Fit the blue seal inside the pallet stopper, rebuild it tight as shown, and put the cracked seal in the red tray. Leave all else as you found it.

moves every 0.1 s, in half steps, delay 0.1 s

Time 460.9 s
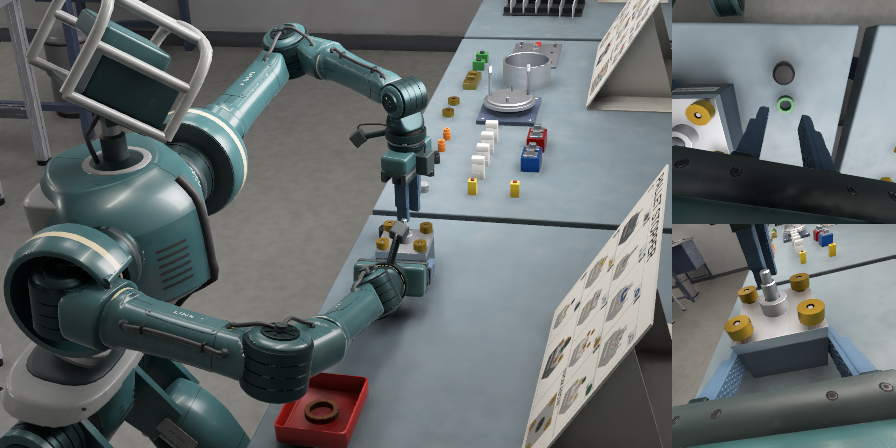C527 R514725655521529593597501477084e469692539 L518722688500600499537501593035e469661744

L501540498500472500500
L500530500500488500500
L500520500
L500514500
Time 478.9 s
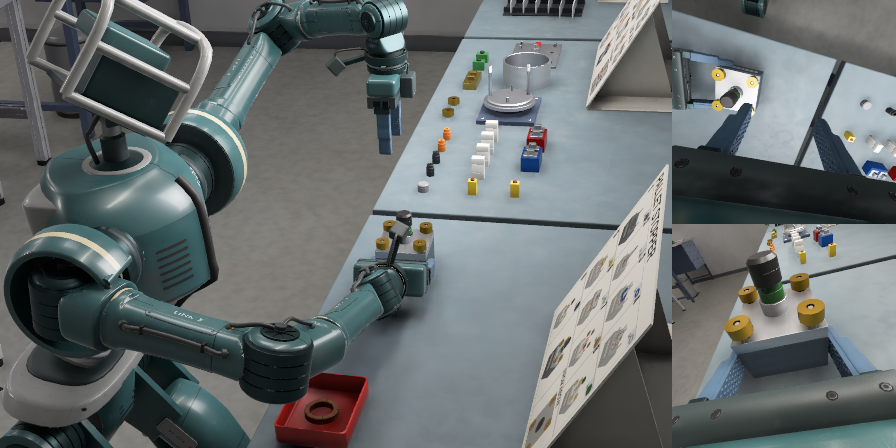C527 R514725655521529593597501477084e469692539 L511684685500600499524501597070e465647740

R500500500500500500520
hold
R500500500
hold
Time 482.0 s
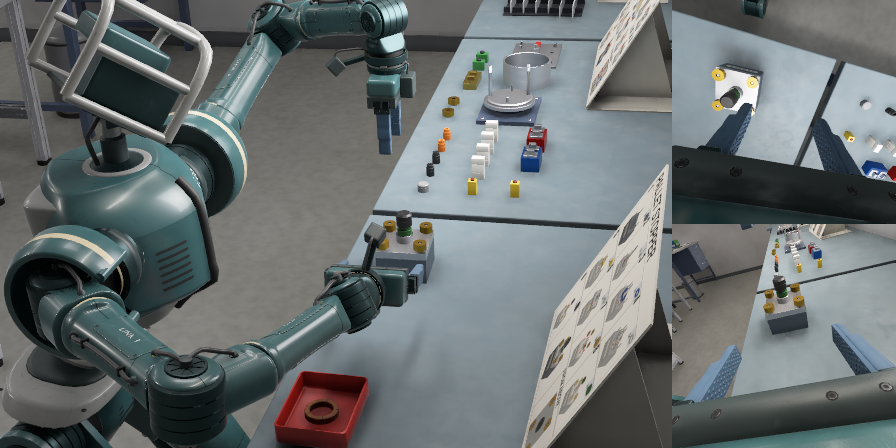C527 R505706619521529593597501477104e446682509 L511684685500600499524501597070e465647740

done
